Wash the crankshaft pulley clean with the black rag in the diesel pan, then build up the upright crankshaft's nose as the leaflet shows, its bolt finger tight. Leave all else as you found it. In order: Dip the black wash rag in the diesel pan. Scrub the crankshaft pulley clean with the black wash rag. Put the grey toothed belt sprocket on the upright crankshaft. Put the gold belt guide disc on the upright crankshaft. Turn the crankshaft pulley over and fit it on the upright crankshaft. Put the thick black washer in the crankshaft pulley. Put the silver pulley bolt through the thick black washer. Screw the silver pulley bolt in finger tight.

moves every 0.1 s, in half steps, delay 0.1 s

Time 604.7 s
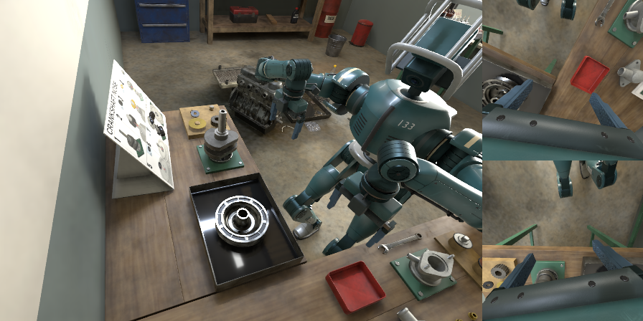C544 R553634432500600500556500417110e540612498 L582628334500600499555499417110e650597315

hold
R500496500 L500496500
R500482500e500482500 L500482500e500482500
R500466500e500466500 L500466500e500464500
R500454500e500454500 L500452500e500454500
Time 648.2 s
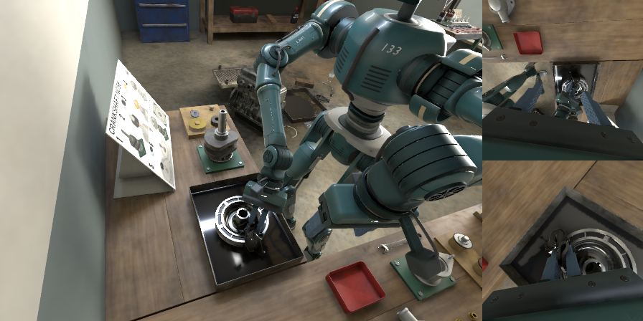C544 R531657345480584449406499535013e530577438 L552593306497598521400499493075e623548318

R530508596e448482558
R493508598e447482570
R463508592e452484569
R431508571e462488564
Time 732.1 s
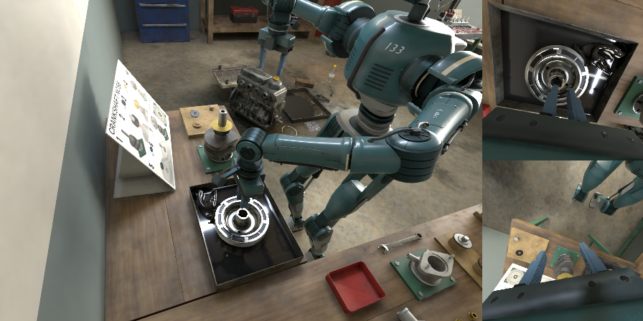C544 R538599468500600501582500443064e541555543 L517646357500600501467499594018e586570335

L502528499
L502534500500502500500
L501530502
L501518502
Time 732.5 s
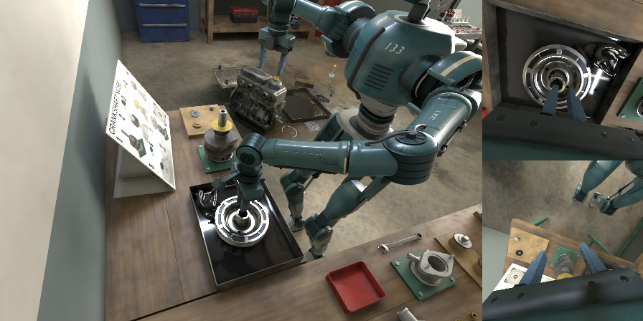C544 R538599468500600501582500443064e541555543 L518652357500600501468499595018e586573336

hold
hold
hold
L500506500
L500514500
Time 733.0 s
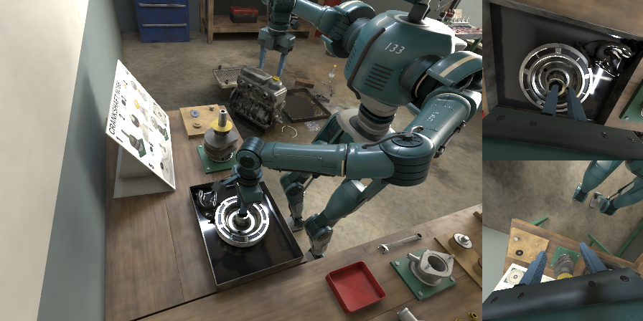C544 R538599468500600501582500443064e541555542 L518653358500600501468499595018e586574336

L500520500
L500522500
L498524500
L498524500
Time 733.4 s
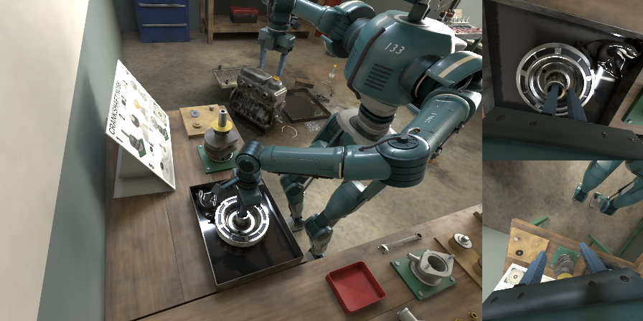C544 R538599468500600501582500443064e541555542 L518658358500600501468499595018e585576337

L498520500e494504507
L500516500500500500482
hold
hold
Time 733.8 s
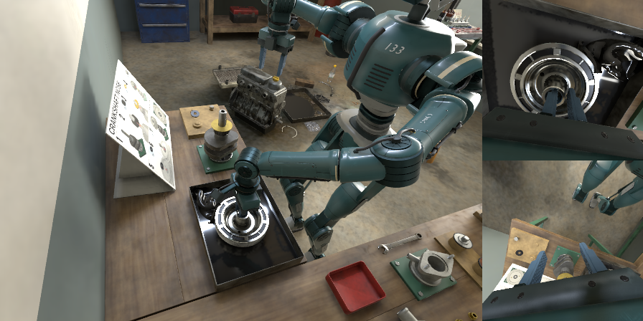C544 R538599468500600501582500443064e541555542 L518662357500600501468500595011e585577338

L498500500
hold
hold
L496506509
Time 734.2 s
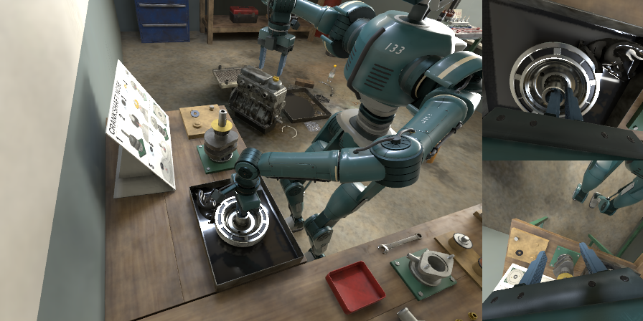C544 R538599468500600501582500443064e541555542 L518662357500600501468499595010e585577338

L491510518499500504500
L485508521494500517500
L479504519487500534500
L464496505484500548500
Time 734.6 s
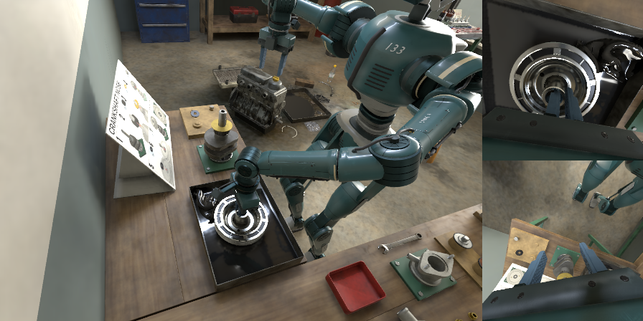C544 R538599468500600501582500443064e541555542 L516662360494600498468500595011e585576338

R500500500 L447488489483500553500
L432482475479500559500
L433478471479502559500
L449476483484512556500
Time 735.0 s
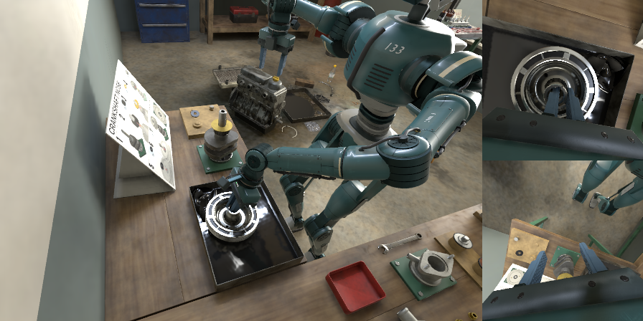C544 R538599468500600501582500443064e541555543 L507659358466593488468500595014e587575335

L470482497488526549500
R498500500500498500500 L484488504489536543500
R497502495498498500500 L488490505492542541500
R497500481496494501500 L498494508495544536500e547518466
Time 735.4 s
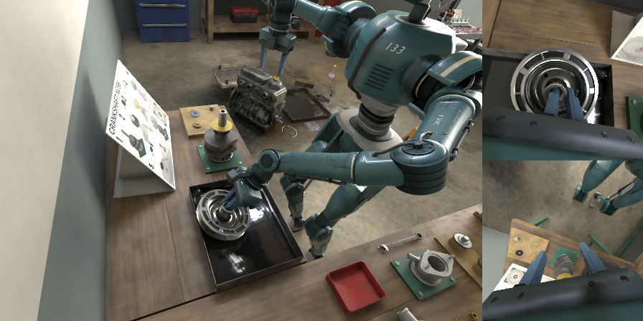C544 R538599468500600500582500443064e541556543 L503655359441580493487499599014e594575329

R500498465493490504500 L512498509497540530500e549522469
R498496456490486506500 L512500503499526531500
R499496454489484503500 L509504498499514529500e559566478
R497496454489486503500 L507506496500506525500e562578484
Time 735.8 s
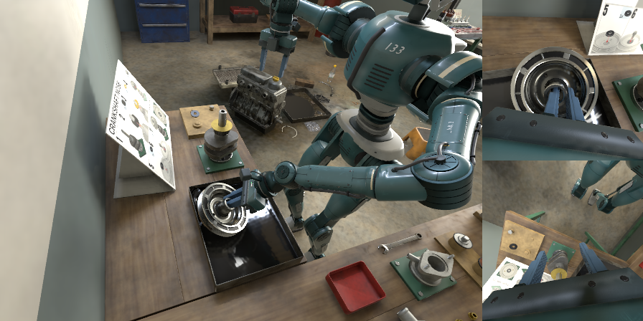C544 R538598461498600494587499450064e538555538 L506653362428569509511499599013e603579324

R498498452488486505500 L508506500502506525500e572596491
R497498454488484505500 L506506500504506526500e583616504
R499496452489484503500 L507506498504504526500e588626520
R498496452489486503500 L508506494504500526500e584620533
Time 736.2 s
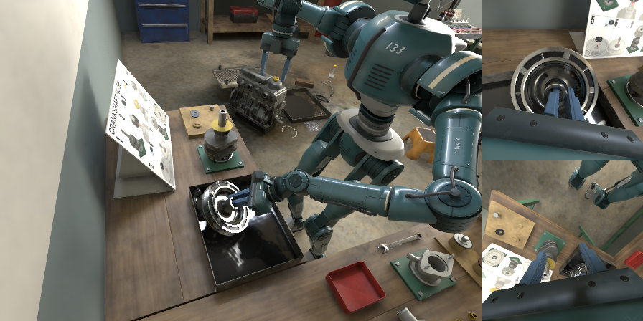C544 R538597451495599486592499460064e535555533 L509652362420558513516500599014e618598323

R496496451488486505500 L508506492504498526500e578608542
R498496450486486505500 L508506492504500526500e568594548
R495498445486484505500 L510506492503500528500e565584553
R489506421480482505500 L517506490505500538500e575588570
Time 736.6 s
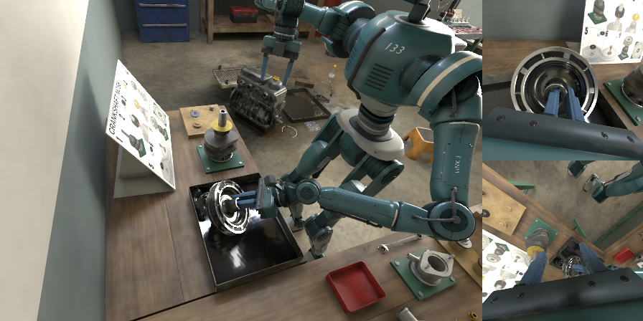C544 R538596441494597476596499470064e532556527 L512651361412546514516500599014e632616331

R479518400472480503500 L525506490507498547500e579584579
R470534398467486500500 L530506489506498543500
R459546407467494498500 L527508492502498532500
R451554414468498494500 L516510494502498517500
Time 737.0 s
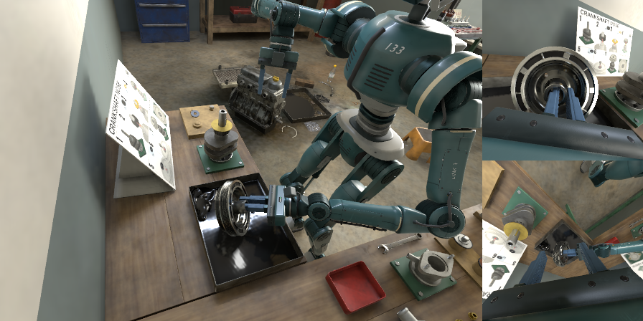C544 R534601421497590457598495482064e529564518 L517650360403517515516501599014e645628344

R448558417469500492500e495556472
R447560421468502494500
R449560422470502495500 L500512498498500500500
R449558421471502493500
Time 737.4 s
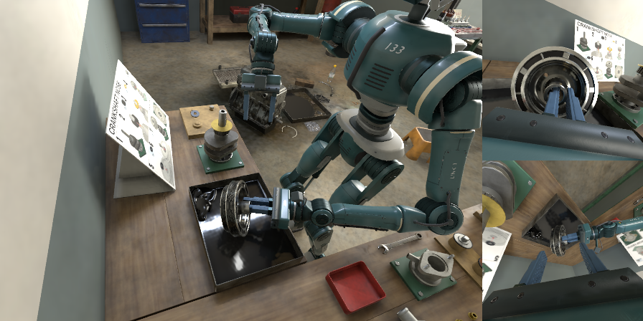C544 R523613403501579438598487485064e528577511 L519650360402513515515500599013e646629345

R452560420471502493500
R466564421479502495500
R481562427488502499500
R492546449
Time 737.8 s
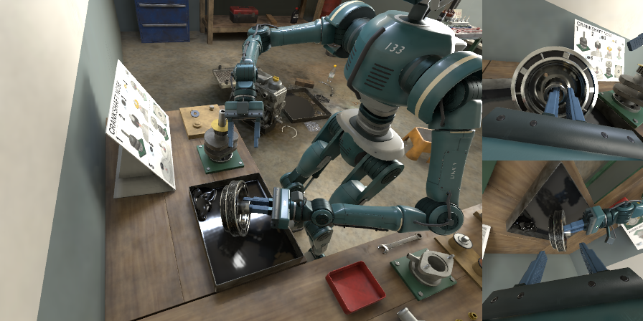C544 R515626387504567426597480487064e529589499 L519650360402513515515500599013e646629345

R497528470
R499516485
R500510492
R498504493
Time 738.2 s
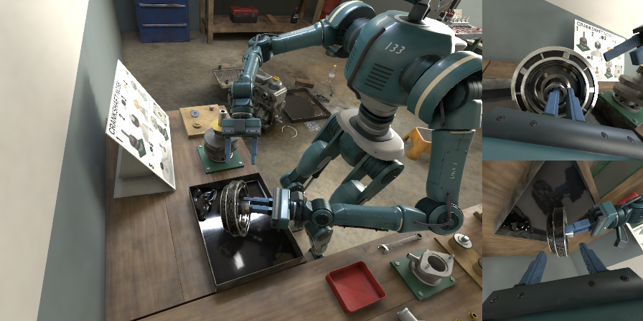C544 R515631381503566425597480487064e530591495 L519650360402512515515500599013e646629345

R497502495
hold
hold
L509512496500500502500
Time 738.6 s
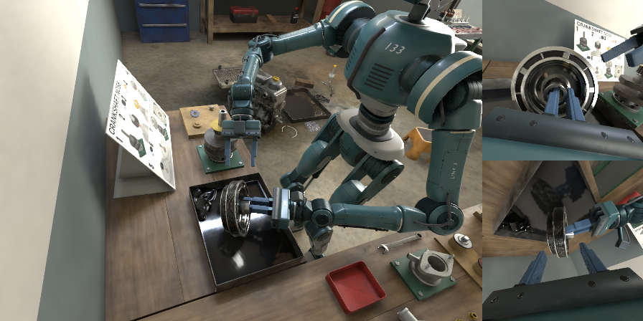C544 R515632380503566425597480487064e530592495 L519650360402512515515500599013e646629345

L516512496499500504500
L518512494500498502500
R500500498 L517514496
L516514496499500498500
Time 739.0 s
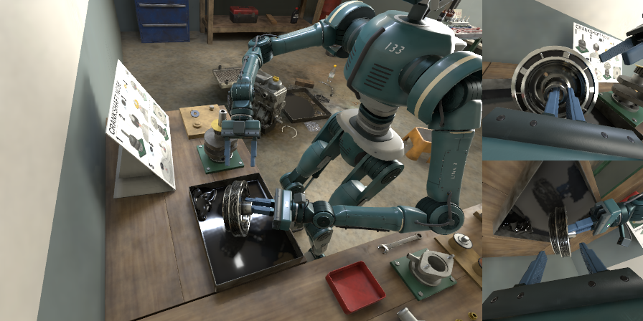C544 R515632380503566425597480487064e530592495 L521650360402509515515500599013e649629346

L510514492e508494494
Le503498497
L502514492495496497500
hold
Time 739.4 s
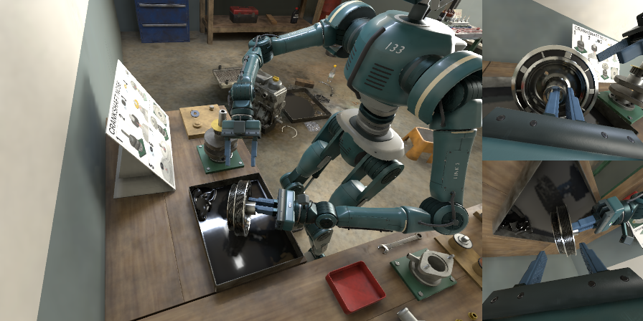C544 R515632380503566425597480487064e530592494 L522649359402508516516499599013e650629345

L503514495497498497500
hold
hold
R504510491e500498494
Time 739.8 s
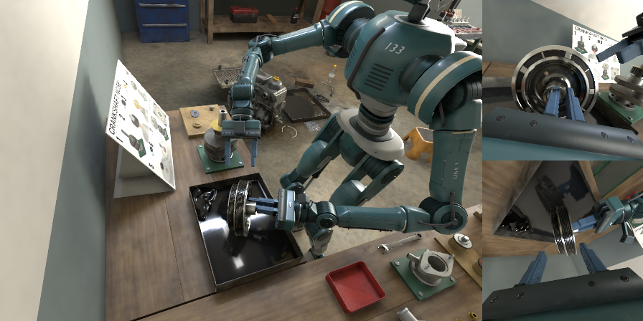C544 R515632380503566425597480487064e530592494 L522649360402507516516499599013e650629346

R509522480500502502500e502502484
R510530469
R507536463501502502500
R502540457
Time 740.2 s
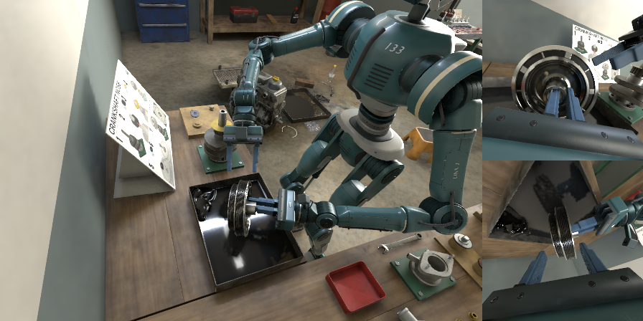C544 R516636375502566425597481486064e532593489 L522649360402508516516499599013e650629345

R500538459
R498532465
R499524473500500500460
R500514484500500500460
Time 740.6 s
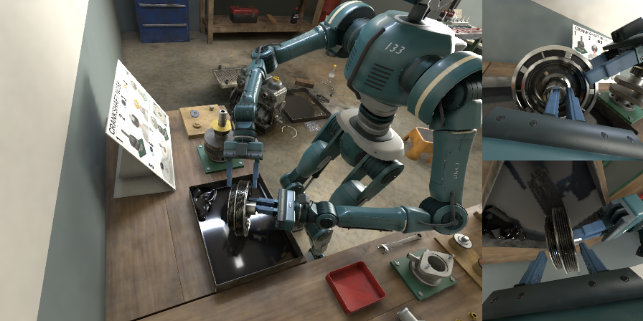C544 R517643367501566425597482485063e535597480 L522649360402508516516499599013e650629345

R500506494500502500460
R500502498500502500460
R498502500500500500490
R498502500500500500490
